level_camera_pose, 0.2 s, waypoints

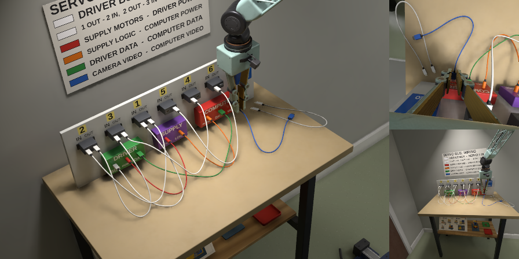R 68 1121 1485, -2 100 2, -81 0 -59, 15. Base. Camera 1198, -5 64 77, 100 8 0
R517780621498600502419500441015 B500500500

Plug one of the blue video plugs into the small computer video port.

R516780622498600502419500441000
